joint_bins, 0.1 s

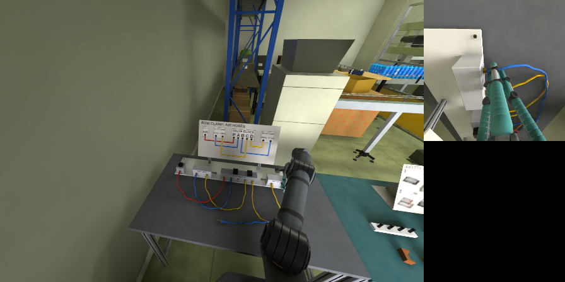R joints -3 27 78 38 -21 76 2, 688 -198 49, 0 0 -100, -74 -68 0, 18. Torso joints 859. Base. Camera 27 183 860, 80 14 -58, 17 -99 0

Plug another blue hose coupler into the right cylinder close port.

128 128 128 128 128 128 128 22 128 128 128 128
